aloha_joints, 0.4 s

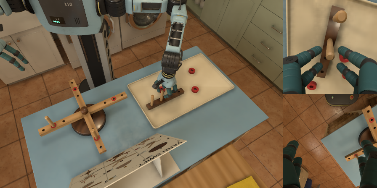R joints 92 43 -64 109 -78 115 160, 411 -157 1106, 0 0 -100, 0 100 0, 112, tips 19 -66 131, 19 66 131, -19 66 131, -19 -66 131. L joints 80 100 -92 109 88 -78 55, 351 488 888, 0 0 -100, -70 -71 0, 28, tips 19 22 131, 19 -22 131, -19 -22 131, -19 22 131. Torso joints 683. Base. Camera 903 401 1689, -55 -3 -83, -6 100 1
[1.400, 1.741, -1.608, 1.910, 1.531, -1.367, 0.966, 0.25, 0.019, 0.022, 0.131, 0.019, -0.022, 0.131, -0.019, -0.022, 0.131, -0.019, 0.022, 0.131, 1.610, 0.744, -1.113, 1.908, -1.369, 2.015, 2.786, 1.00, 0.019, -0.066, 0.131, 0.019, 0.066, 0.131, -0.019, 0.066, 0.131, -0.019, -0.066, 0.131, 0.683, 0.000, 0.000, 0.000]

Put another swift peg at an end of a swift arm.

[1.371, 1.731, -1.646, 1.898, 1.512, -1.301, 0.967, 0.25, 0.019, 0.022, 0.131, 0.019, -0.022, 0.131, -0.019, -0.022, 0.131, -0.019, 0.021, 0.131, 1.610, 0.745, -1.113, 1.908, -1.369, 2.015, 2.786, 1.00, 0.019, -0.066, 0.131, 0.019, 0.066, 0.131, -0.019, 0.066, 0.131, -0.019, -0.066, 0.131, 0.683, 0.000, 0.000, 0.000]
